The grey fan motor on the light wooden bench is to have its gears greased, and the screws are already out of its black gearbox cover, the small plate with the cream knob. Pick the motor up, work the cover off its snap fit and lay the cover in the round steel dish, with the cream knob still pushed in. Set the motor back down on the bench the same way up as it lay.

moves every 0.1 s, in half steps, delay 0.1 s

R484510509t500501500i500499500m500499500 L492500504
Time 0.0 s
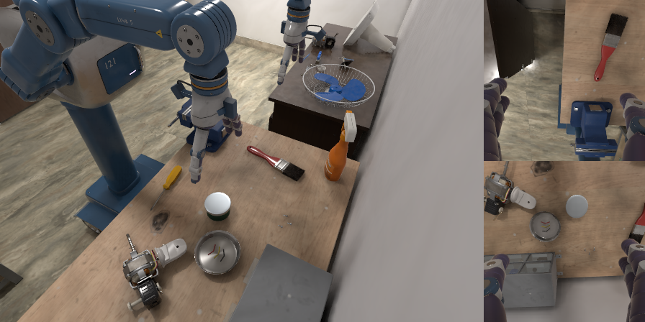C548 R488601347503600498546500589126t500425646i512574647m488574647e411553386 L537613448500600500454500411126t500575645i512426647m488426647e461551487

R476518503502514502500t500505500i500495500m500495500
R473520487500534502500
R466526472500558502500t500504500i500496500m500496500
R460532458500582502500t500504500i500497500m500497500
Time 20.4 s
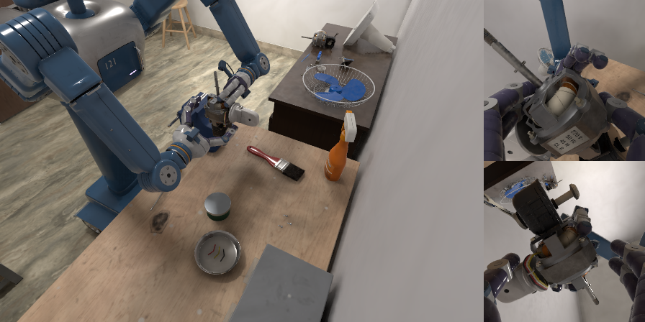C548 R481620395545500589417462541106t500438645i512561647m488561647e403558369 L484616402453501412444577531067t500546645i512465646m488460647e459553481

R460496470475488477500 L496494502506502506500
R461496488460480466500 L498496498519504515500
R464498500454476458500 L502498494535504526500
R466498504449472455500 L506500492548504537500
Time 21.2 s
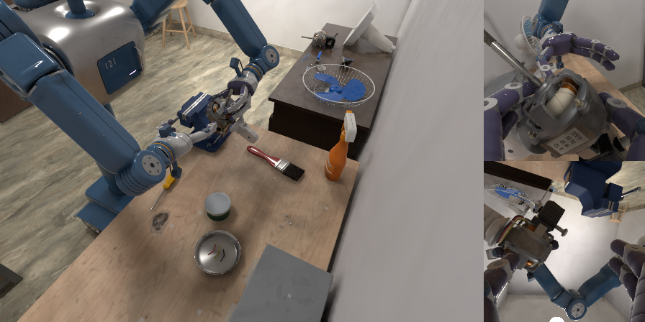C548 R467621387524532592405528515106t500438645i512561647m488561647e392551366 L487619399447523418424531558067t500546645i512465646m488459647e458553479

R521466511449470451500 L526494495560476535500
R535456522449470451500 L528492496558472533500
R544448528449470451500 L532490496558466531500
R546446530451470453500 L534488494556460529500
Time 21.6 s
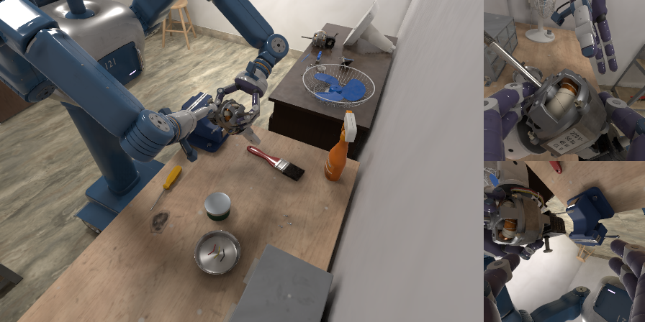C548 R471616388520557580423559477106t500438645i512561647m488561647e393543378 L494620397450544425414483548067t500546645i512465646m488459647e457553478

R544446530455472454500 L536484494552456527500
R538450530460474460500 L534480494545454524500
R525460525466478470500 L526482499535462518500
R517470519475484477500 L516484501523472511500
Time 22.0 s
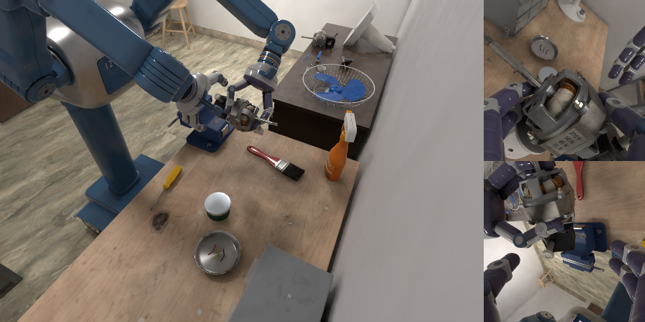C548 R482606393526574563452566442106t500438645i512561647m488561647e393536394 L503619396461562432412453508067t500545645i512464646m488459647e456553477

R509480514485490485500 L506488502512484505500
hold
L492492502500498500500
hold
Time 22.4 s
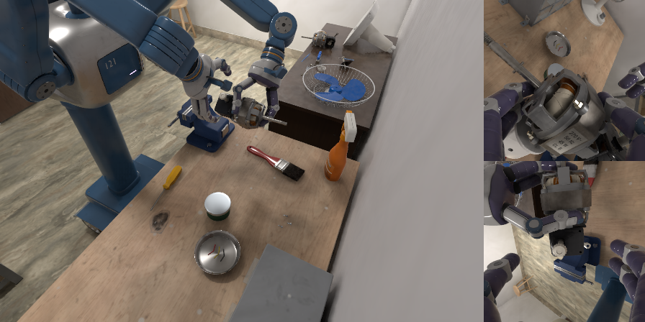C548 R485602396529578555465562430106t500438645i512561647m488561647e393534401 L506618395466567434415449491067t500545645i512464646m488458647e455553476

hold
hold
R497508510496498500500t500505500i500495500m500495500
R499518516492496498500t500511500i500489500m500489500
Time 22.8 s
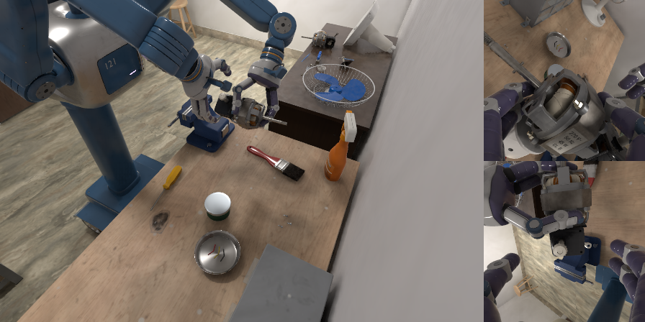C548 R485602395529578555465563430106t500438645i512561647m488561647e393534400 L506618395467567433415449491067t500545645i512464646m488458647e455552477

R501524520492496498500t500511500i500489500m500489500
R501522522494498498500t500508500i500489500m500489500
R501520520496500498500t500505500i500495500m500496500
R501518516t500504500i500495500m500496500
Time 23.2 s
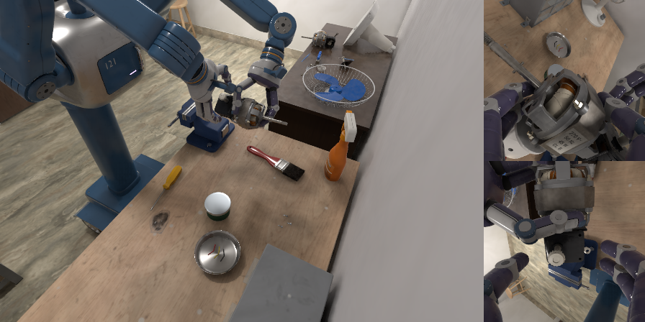C548 R487608399529581552467559426082t500449646i512548647m488549647e395535404 L506618395467567433415449491067t500545645i512464646m488458647e455552477

R501516516t500505500i500496500m500496500
R501514516i500492500m500492500
R501514514t500501500i500498500m500497500
R499512514i500498500m500498500
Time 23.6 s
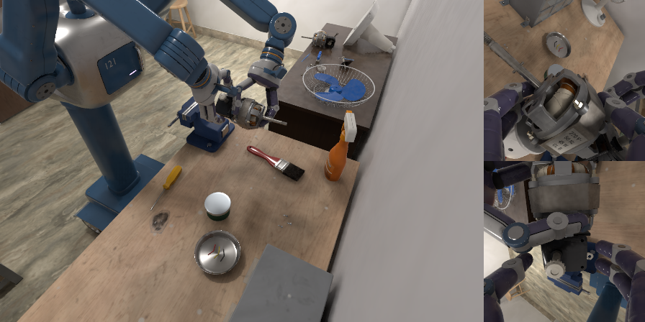C548 R488612401529581551467559426072t500454646i512543647m488543647e398536407 L506618395467567433415449491067t500545645i512464646m488458647e455552477

R497504510t500514499i500490499m500489499
Rt500501500i500501500m500501500
Rt500499500
hold
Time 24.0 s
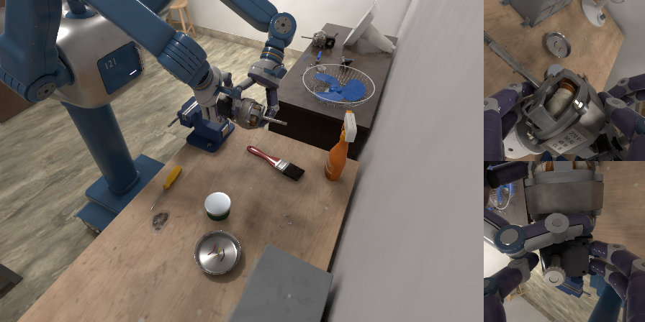C548 R489614402529581551467559426062t500460645i512539647m488539647e399536408 L506618395467567433415449491067t500545645i512464646m488458647e455552477

hold
R494498504500498500500t500505500i500495500m500495500
R492500504t500505500i500495500m500495500
Rt500505500i500495500
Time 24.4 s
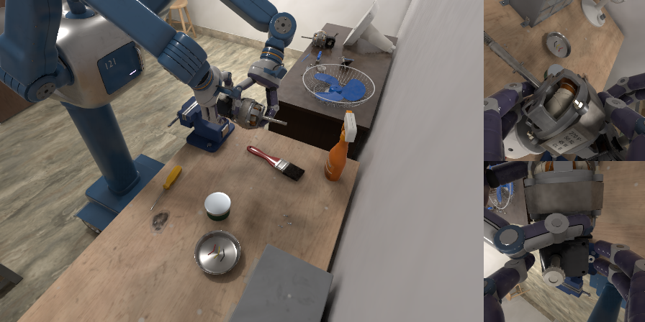C548 R489614402529581551467559426066t500458646i512541647m488541647e399536408 L506618395467567433415449491067t500545645i512464646m488458647e455552477

Rt500505500i500495500m500495500
Rt500505500i500495500m500495500
Rt500505500i500495500m500495500
Rt500501500i500495500m500495500
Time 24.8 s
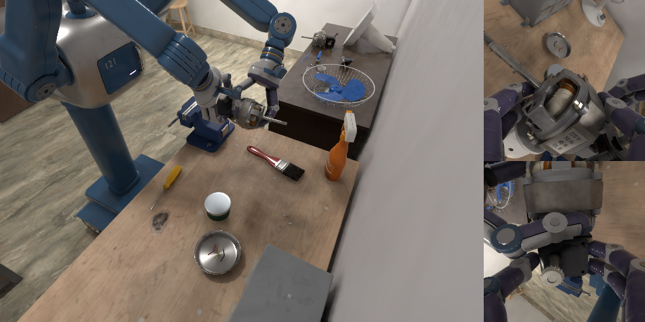C548 R489614402529581552468559426055t500463646i512535647m488536647e399536408 L506618395467567433415449491067t500545645i512464646m488458647e455552477

R494496504i500499500m500495500
Rt500503499i500498499m500498499
Rt500507499i500496499m500497499
hold
Rt500507499m500496499
hold
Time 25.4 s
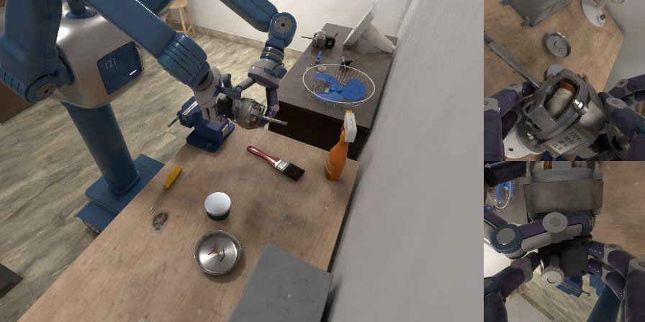C548 R489614402528581552468559426052t500464645i512534647m488534647e399536408 L506618395467567433415449491067t500545645i512464646m488458647e455552477

R492492502 Lm500533490
R492490500
R490486499
R490484497
R490484497
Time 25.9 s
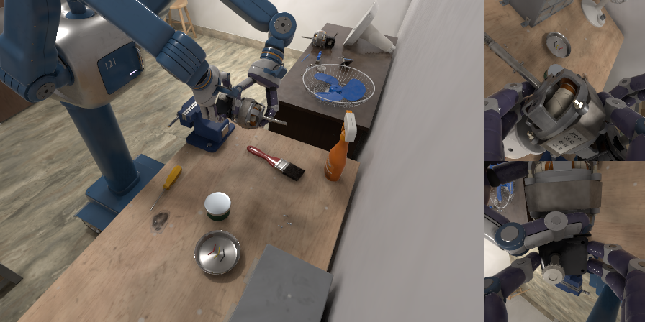C548 R488613402529581551468559426052t500465645i512534647m488534646e398536407 L506618395467567434415449491067t500545645i512464646m488458647e455552476

R490486497
R490482495
R487476491500500500500
R485468487
